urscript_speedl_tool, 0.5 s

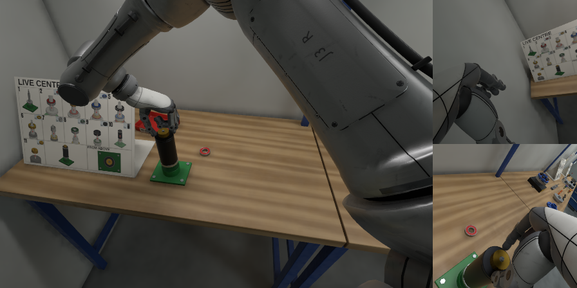R -152 371 477, -1 100 0, 98 1 22, 24, tips 14 23 134, 16 78 135, 7 47 80, -11 44 71. L -628 58 118, 0 100 0, 34 0 -94, 104, tips 9 10 133, 25 -112 135, 7 -113 135, -11 -113 131. Base. Head -20 41. Camera 558, 0 66 75, 100 0 0

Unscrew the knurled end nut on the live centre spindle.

speedl(in_tool([0.000, -0.003, 0.000, -0.01, 0.00, 0.66]), a=5) # right
rq_move(198) # right
set_thumb([0.000, 0.000, 0.000]) # right
set_index([0.000, 0.000, 0.000]) # right
set_middle([0.000, 0.000, 0.000]) # right
set_ring([0.000, 0.000, 0.000]) # right
speedl(in_tool([0.000, 0.001, 0.000, 0.00, 0.00, 0.00]), a=5) # left
rq_move(0) # left
set_thumb([0.000, 0.000, 0.000]) # left
set_index([0.000, 0.000, 0.000]) # left
set_middle([0.000, 0.000, 0.000]) # left
set_ring([0.000, 0.000, 0.000]) # left
set_base([0.000, 0.000, 0.000])
set_head([0.00, 0.00])
